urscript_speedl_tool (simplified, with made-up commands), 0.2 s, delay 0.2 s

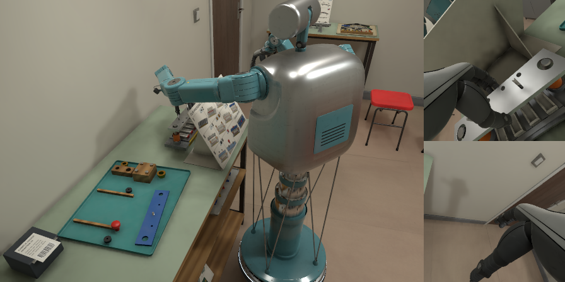R 233 656 1623, 0 100 0, -50 0 86, 96, tips 15 -12 123, 21 106 124, 4 106 125. L -154 779 1370, 0 100 -1, -93 0 36, 52, tips 15 -10 125, 24 -77 126, 7 -77 126. Base. Camera 898, -2 57 82, 100 3 0

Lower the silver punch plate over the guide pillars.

right: speedl(in_tool([0.000, 0.000, 0.000, 0.00, 0.00, 0.00]), a=5)
right: rq_move(0)
right: set_thumb([0.000, 0.000, 0.000])
right: set_index([0.000, 0.000, 0.000])
right: set_middle([0.000, 0.000, 0.000])
left: speedl(in_tool([0.000, 0.002, 0.037, 0.00, 0.00, 0.00]), a=5)
left: rq_move(156)
left: set_thumb([0.000, 0.000, 0.000])
left: set_index([0.000, 0.000, 0.000])
left: set_middle([0.000, 0.000, 0.000])
set_base([0.000, 0.000, 0.00])
